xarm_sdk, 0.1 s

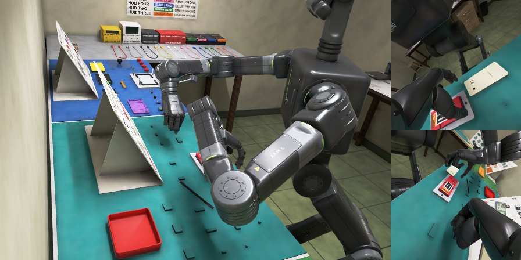R 446 -53 60, 0 -1 -100, -50 87 -1, 0, tips 21 44 80, 18 47 124, 6 44 75, -10 40 66, -23 38 60. L 250 114 56, 0 0 -100, 87 50 0, 75, tips 15 -3 124, 24 -91 126, 6 -96 125, -10 -40 66, -21 -39 60. Base. Camera 306 993 634, 6 -88 -47, -99 -13 12
right.set_servo_cartesian([445.8, -52.6, 60.4, -179.5, -0.1, -150.2])
right.set_gripper_position(0)
right.move_thumb(21.0, 44.1, 80.2)
right.move_index(17.7, 47.0, 124.3)
right.move_middle(6.3, 43.8, 74.7)
right.move_ring(-10.0, 40.0, 66.5)
right.move_little(-22.6, 38.2, 59.6)
left.set_servo_cartesian([250.1, 113.9, 56.1, 179.9, 0.2, 119.7])
left.set_gripper_position(666)
left.move_thumb(15.2, -3.0, 124.3)
left.move_index(23.9, -90.9, 125.5)
left.move_middle(6.2, -95.6, 125.5)
left.move_ring(-10.0, -40.0, 66.1)
left.move_little(-21.0, -39.0, 59.7)
base.move(0.0, 0.0, 0.0)

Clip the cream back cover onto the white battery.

right.set_servo_cartesian([446.0, -52.7, 60.3, -179.5, -0.2, -150.2])
right.move_thumb(21.2, 44.6, 80.4)
right.move_index(17.6, 47.7, 124.8)
right.move_middle(6.2, 43.4, 74.8)
right.move_ring(-10.2, 40.2, 66.7)
right.move_little(-22.6, 38.2, 59.5)
left.set_servo_cartesian([218.8, 148.4, 50.2, 180.1, 0.0, 119.7])
left.set_gripper_position(617)
left.move_thumb(15.0, -4.9, 124.2)
left.move_index(23.9, -87.9, 125.5)
left.move_middle(6.2, -90.6, 125.5)
left.move_ring(-10.0, -40.1, 65.7)
left.move_little(-20.8, -38.9, 59.6)
base.move(0.1, -0.2, 0.0)
